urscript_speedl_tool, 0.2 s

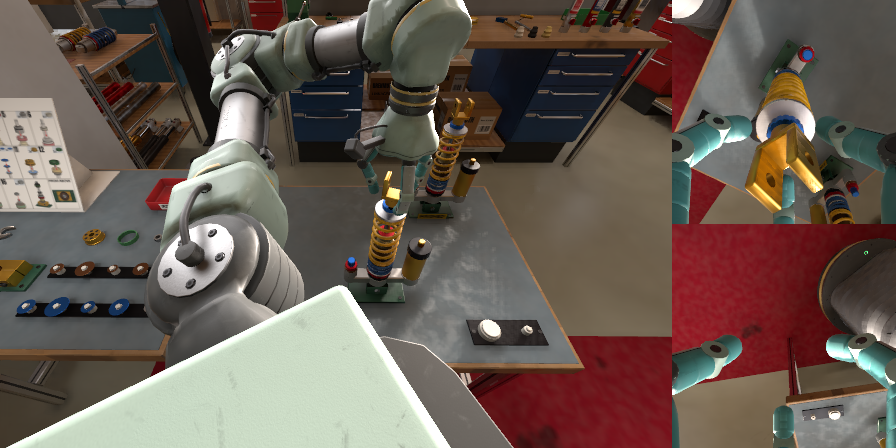R 452 239 -256, 0 100 0, -75 0 66, 73, tips 0 -44 146, 39 22 146, -38 22 146. L 100 317 360, 1 100 -2, -89 2 46, 56, tips 0 36 147, 31 -18 147, -31 -18 147. Base. Head 61 48. Camera 1370, 0 74 67, 100 0 0

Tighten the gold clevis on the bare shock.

speedl(in_tool([0.000, 0.000, 0.000, 0.00, 0.00, 0.00]), a=5) # right
rq_move(124) # right
set_thumb([0.000, 0.000, 0.000]) # right
set_index([0.000, 0.000, 0.000]) # right
set_middle([0.000, 0.000, 0.000]) # right
speedl(in_tool([-0.003, 0.001, -0.004, 0.00, 0.01, 0.08]), a=5) # left
rq_move(196) # left
set_thumb([0.000, -0.041, 0.000]) # left
set_index([-0.035, 0.020, 0.000]) # left
set_middle([0.035, 0.020, 0.000]) # left
set_base([0.000, 0.000, 0.00])
set_head([0.00, 0.00])
